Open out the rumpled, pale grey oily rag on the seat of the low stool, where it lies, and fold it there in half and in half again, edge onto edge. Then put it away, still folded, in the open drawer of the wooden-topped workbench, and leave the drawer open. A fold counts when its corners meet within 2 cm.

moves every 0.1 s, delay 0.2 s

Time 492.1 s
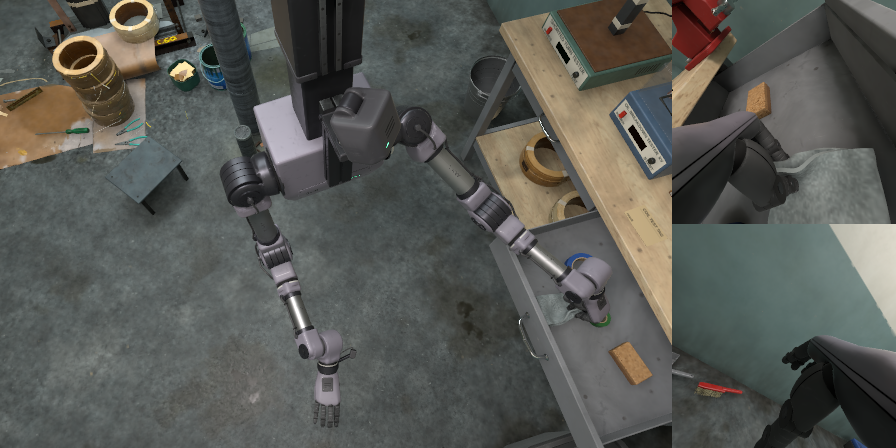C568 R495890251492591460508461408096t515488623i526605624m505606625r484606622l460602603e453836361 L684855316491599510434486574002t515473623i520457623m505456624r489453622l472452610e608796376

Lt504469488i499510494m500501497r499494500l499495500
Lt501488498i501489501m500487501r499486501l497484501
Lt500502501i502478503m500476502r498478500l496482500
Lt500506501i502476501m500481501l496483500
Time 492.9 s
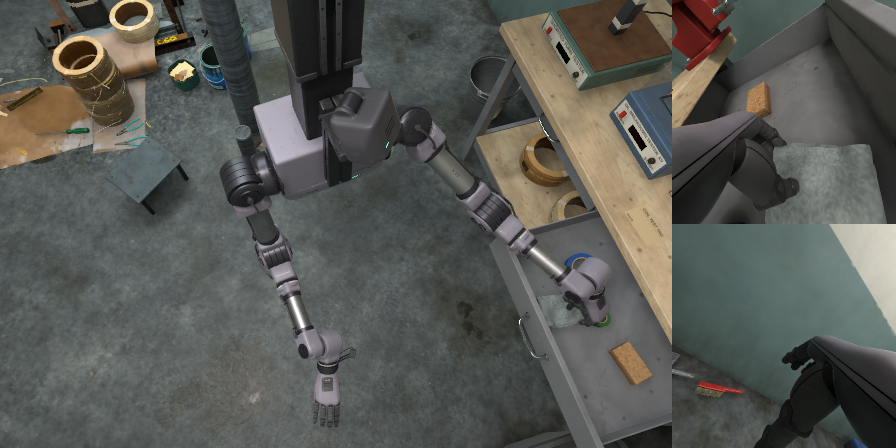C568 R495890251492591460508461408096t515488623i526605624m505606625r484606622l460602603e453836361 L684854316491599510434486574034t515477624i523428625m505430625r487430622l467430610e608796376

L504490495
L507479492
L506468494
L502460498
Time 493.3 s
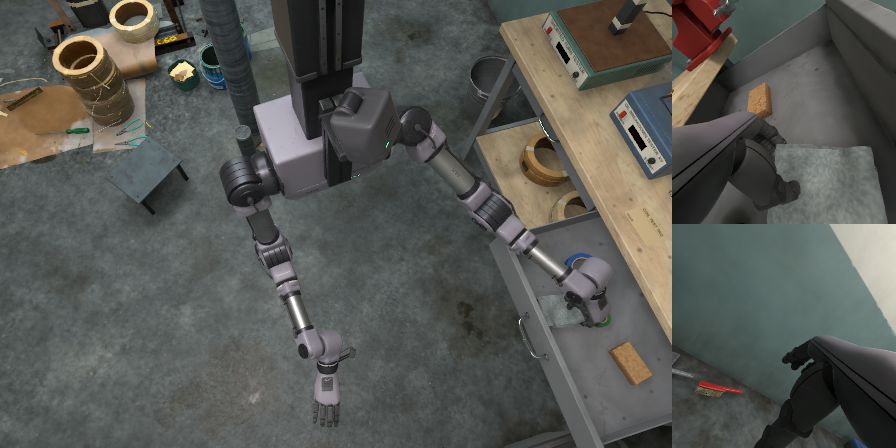C568 R495890251492591460508461408096t515488623i526605624m505606625r484606622l460602603e453836361 L685852314491599510434486574033t515477624i523429625m505430625r487429622l467429609e609792373

L497456504
L493456509499500499500
L488459515498500498500
L482462521497500498500
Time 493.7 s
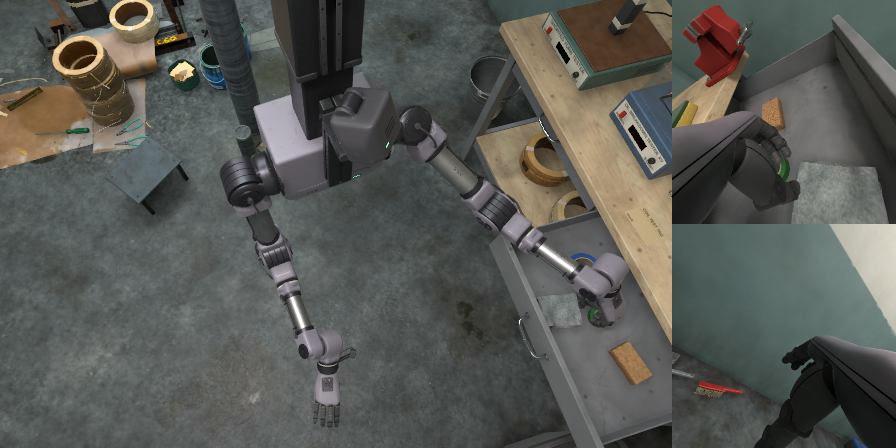C568 R495890251492591460508461408096t515488623i526605624m505606625r484606622l460602603e453836361 L686834314492599510434487574032t515477624i523429625m505430625r487429622l467429609e611794378

L479464524496500498500
L479464524496500497500
L482468521496500498500
L485472517497500499500
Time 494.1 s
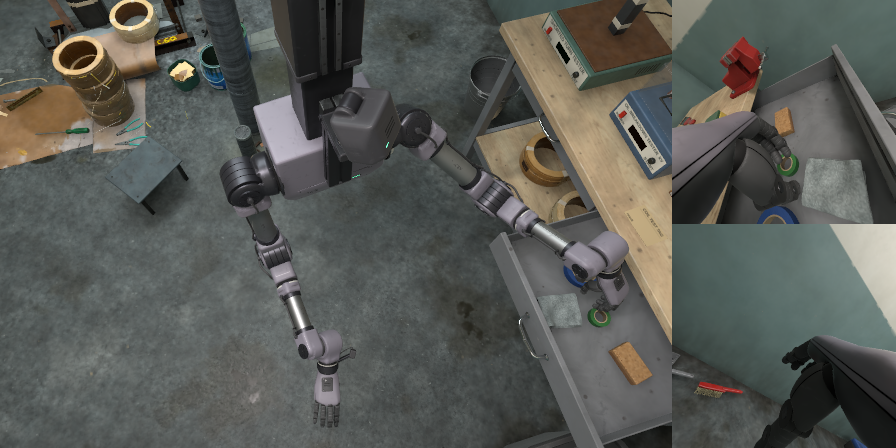C568 R495890251492591460508461408096t515488623i526605624m505606625r484606622l460602603e453836361 L678817323497600505433494574032t515477624i523429625m505430625r487429622l467429609e614801396

L487478514498500499500
L490484510
L494491506499501500500
hold
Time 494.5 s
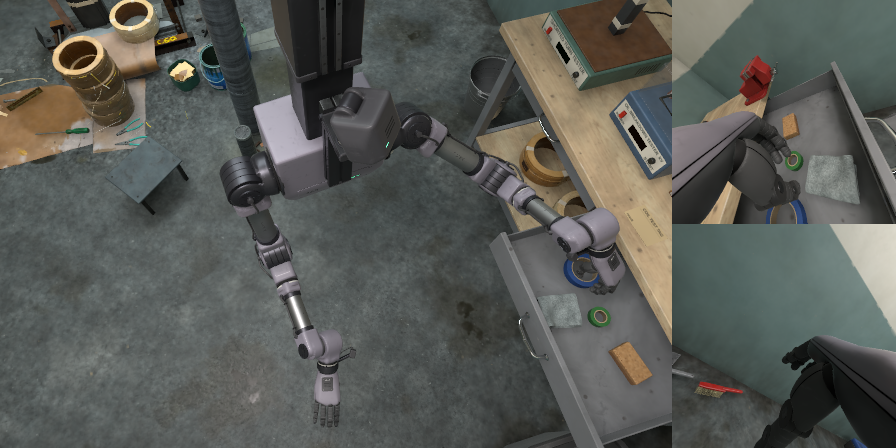C568 R495890251492591460508461408096t515488623i526605624m505606625r484606622l460602603e453836361 L672806330501600501433500574032t515477624i523429625m505430625r487429622l467429609e619799408

hold
hold
L501507498500503501500t500504500i500496500m500496500r500496500l499496500
L502513496500506500500t500508500i501493500m500492500r499492500l498492500
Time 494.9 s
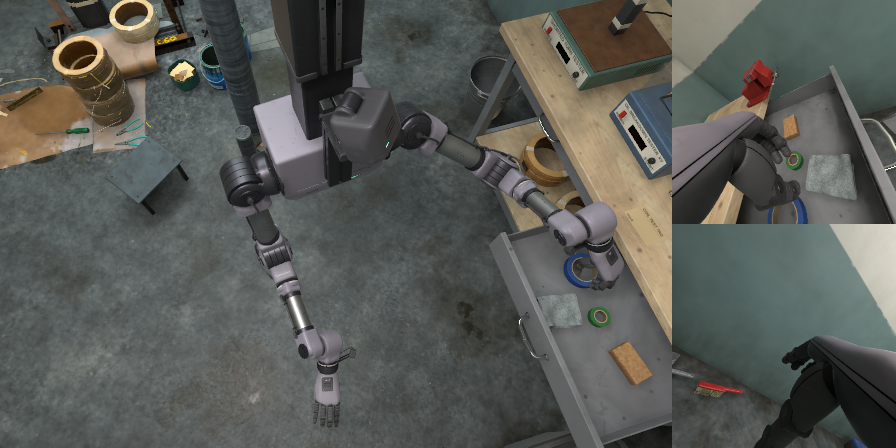C568 R495890251492591460508461408096t515488623i526605624m505606625r484606622l460602603e453836361 L671804331501600500434500575032t515477624i523429625m505430625r487429622l467429609e619798409

L502517495500507500500t500511500i501490500m500489500r499490500l498491500
L501517494500508500500t500511500i501489500m500489500r499489500l498492500
L501518494500508500500t500511500i501489500m500489500r499489500l498491500
L502517494501508500500t500511500i501489500m500489500r499489500l498492500
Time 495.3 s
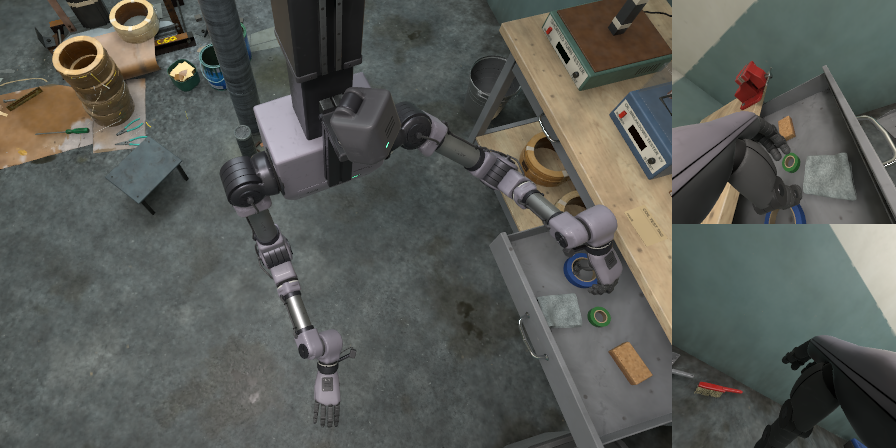C568 R495890251492591460508461408096t515488623i526605624m505606625r484606622l460602603e453836361 L671810329500600500441500580050t515486624i523421625m505420625r486420622l465420609e618800409

L502518494501508500500t500512500i501489500m500489500r499489500l498492498
L501517494500508500500t500512500i501489500m500489500r499489500l498490496
L501517495500508500500t500511500i501493501m500489500r499490500l498492497
L502517495500508500500t500510499i501493500m500489500r499492500l497489495
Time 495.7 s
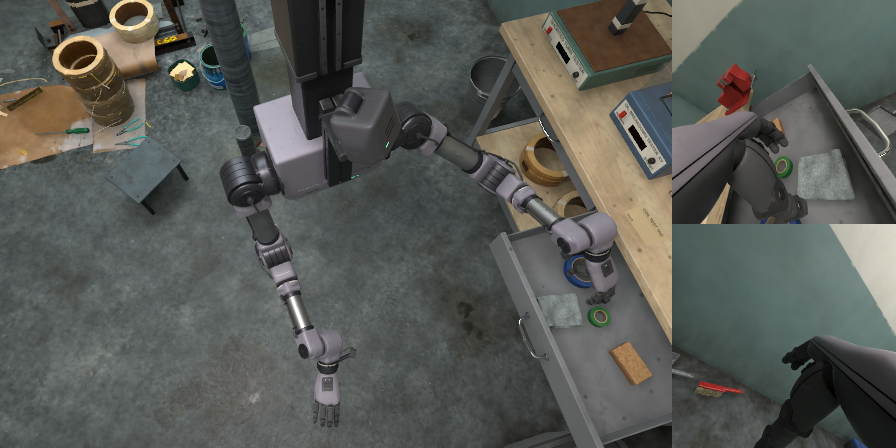C568 R495890251492591460508460408096t515488623i526605624m505606625r484606622l460602603e453836361 L672818326500600501451499587079t515500624i525406625m505406625r485406622l463411609e617802407

L502517494500508500500i501493499r499493500
L502517494500508500500l499495497
L501517494500508500500
L501518494500509500500
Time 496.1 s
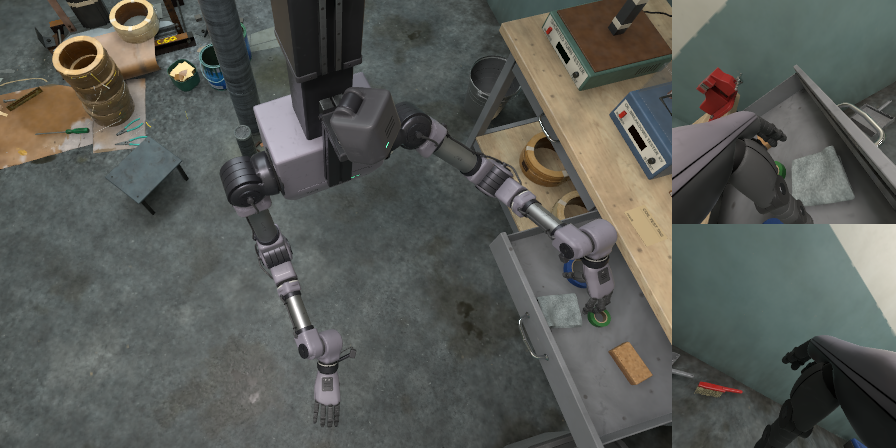C568 R495890251492591460508460408096t515488623i526605624m505606625r484606622l460602603e453836361 L673825324500600502462498593096t515511623i526396625m505394625r484395622l461399604e615803404

L502517494500508500500
L502517495500508500500
L501517495501508500500
L501517494501508500500
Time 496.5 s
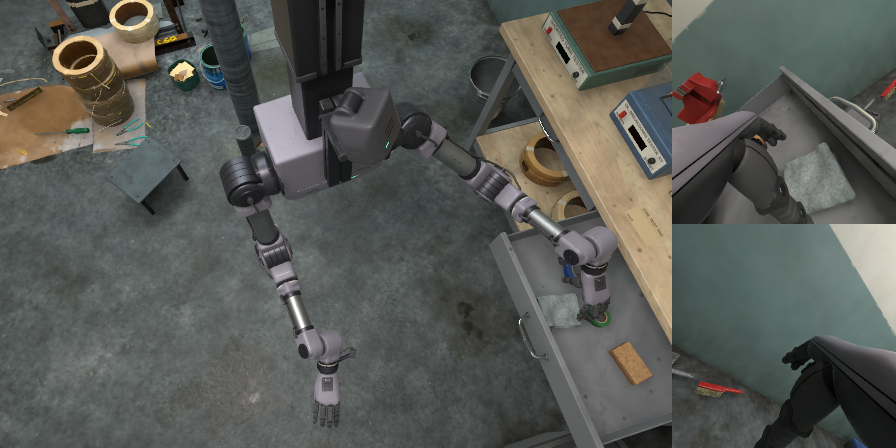C568 R495890251492591460508460408096t515488623i526605624m505606625r484606622l460602603e453836361 L673833321500600502474498597096t515512623i526396625m505394625r484394622l460398603e614803400

L501517494500508500500
L502517494500508500500
L502517495500507500500
L501518495500507500500
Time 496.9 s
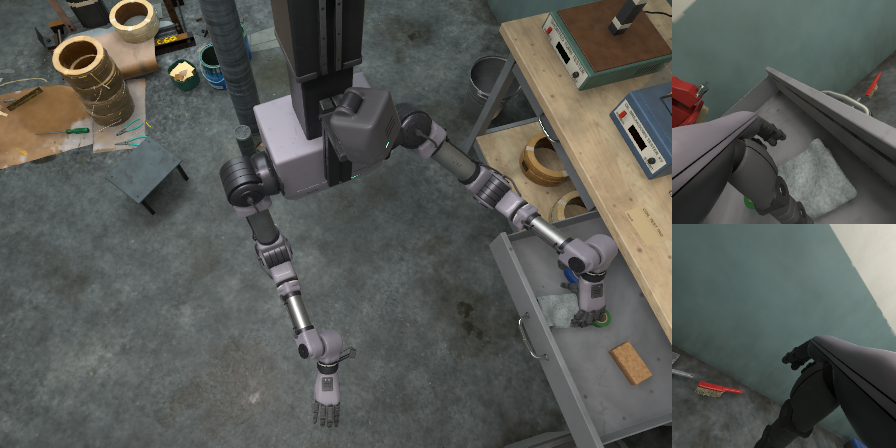C568 R495890251492591460508460409096t515488623i526605624m505606625r484606622l460602603e453836361 L674840319500600503487497599096t515512623i526396625m505394625r484394622l460398603e613802394

L501518497
L501518498500502499500
L500519500
L500517500
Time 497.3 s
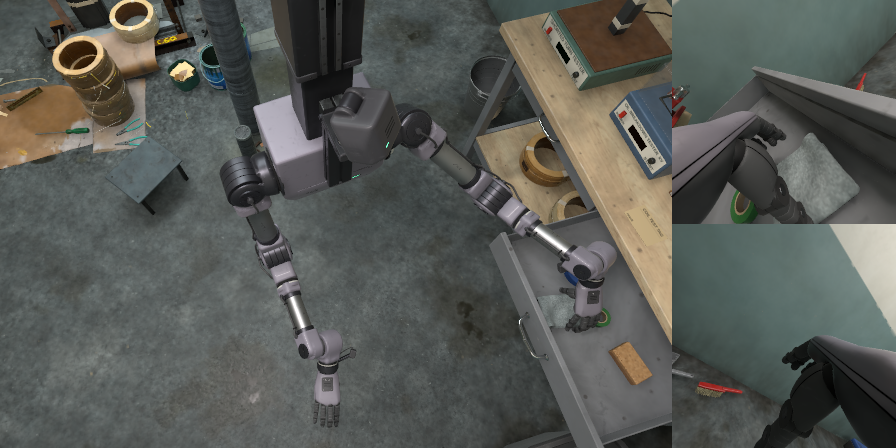C568 R495890251492591460508460409096t515488623i526605624m505606625r484606622l460602603e453836361 L675848317500600503495497600096t515512623i526396625m505394625r484394622l460398603e612801389

L500516501
L500514500500500500500
L500511500
L500507499
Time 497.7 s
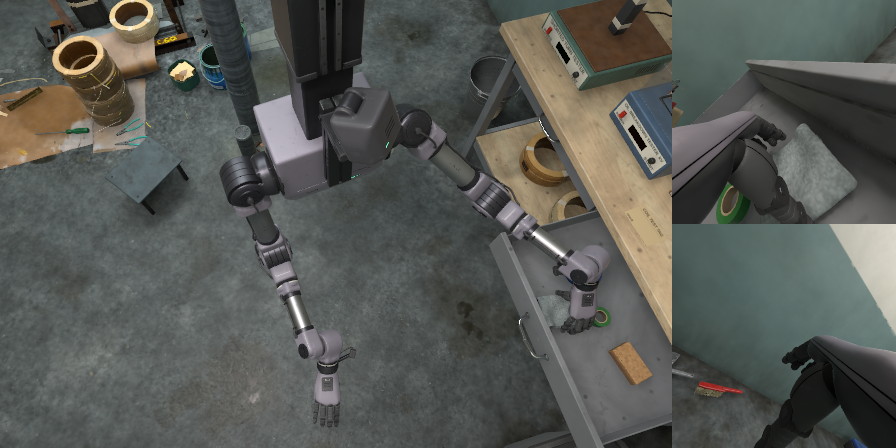C568 R495890251492591460508461408096t515488623i526605624m505606625r484606622l460602603e453836361 L675856317500600503495497600096t515512623i526396625m505394625r484394622l460398603e611801387

hold
hold
hold
L500501502t500494501i500502500m500502500r500502500l500501501
